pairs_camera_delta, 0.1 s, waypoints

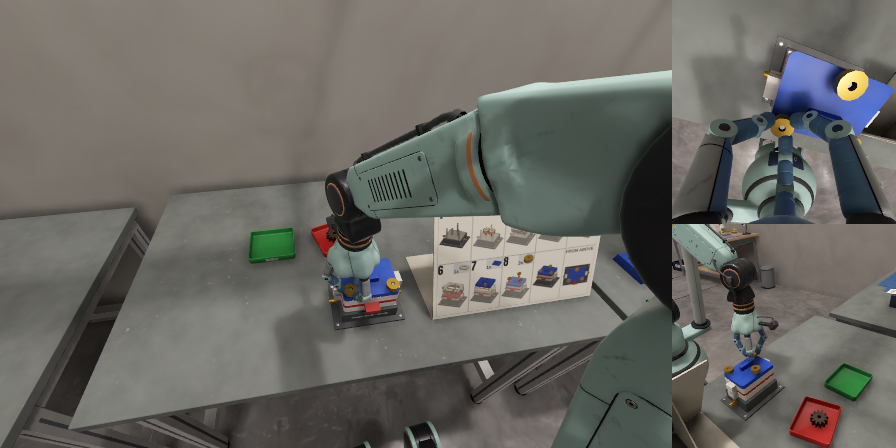R 33 133 568, 1 72 70, 100 3 -5, 20, tips 0 -20 146, 14 8 146, -14 10 146. Base. Camera 620, 0 -71 -70

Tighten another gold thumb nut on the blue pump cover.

position x=-1 y=+0 z=+0 rotation rx=+0.3 ry=+10.4 rz=+10.4 grip=-15 thumb thumb_x=+0 thumb_y=+18 thumb_z=-9 index index_x=-18 index_y=-11 index_z=-12 middle middle_x=+16 middle_y=-20 middle_z=-13 | base forward=-1 left=+0 turn_left=+0.0
